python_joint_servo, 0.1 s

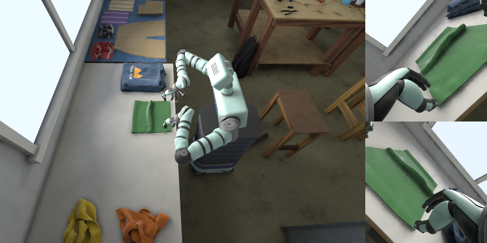R joints 77 68 -57 144 85 -115 127, 451 -153 852, 3 0 -100, 100 1 3, 30, tips 13 18 105, 18 61 105, 3 61 105. L joints 96 54 -75 138 89 -118 144, 449 81 852, 4 0 -100, -100 -1 -4, 30, tips 13 -19 104, 18 -60 105, 4 -62 105. Torso joints 131. Base. Camera 474 715 1932, -9 -53 -85, -100 7 6
right.servo_j([1.341, 1.180, -0.997, 2.507, 1.488, -2.009, 2.215])
right.gripper.move(0.030)
right.move_thumb(0.013, 0.018, 0.105)
right.move_index(0.018, 0.061, 0.105)
right.move_middle(0.003, 0.061, 0.105)
left.servo_j([1.676, 0.950, -1.313, 2.408, 1.556, -2.058, 2.515])
left.gripper.move(0.030)
left.move_thumb(0.013, -0.019, 0.104)
left.move_index(0.018, -0.060, 0.105)
left.move_middle(0.004, -0.062, 0.105)
torso.move(0.131)
base.move(0.000, 0.000, 0.000)

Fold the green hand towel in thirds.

right.servo_j([1.037, 0.952, -0.703, 2.519, 1.537, -2.361, 2.213])
right.gripper.move(0.022)
right.move_thumb(0.013, 0.023, 0.104)
right.move_index(0.018, 0.059, 0.105)
right.move_middle(0.003, 0.060, 0.105)
left.servo_j([1.660, 0.933, -1.341, 2.426, 1.525, -2.081, 2.558])
left.gripper.move(0.021)
left.move_thumb(0.013, -0.026, 0.103)
left.move_index(0.018, -0.056, 0.104)
left.move_middle(0.004, -0.059, 0.104)
